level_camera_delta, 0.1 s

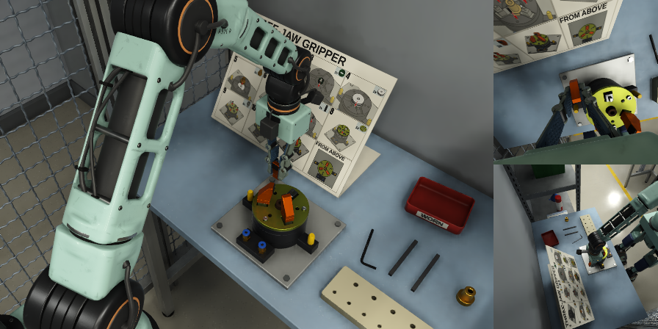R 74 771 692, 0 100 -1, 74 0 -68, 17. Base. Camera 867, 0 74 67, 100 -1 0

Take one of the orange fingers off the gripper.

R500519499501500500483 B500500500
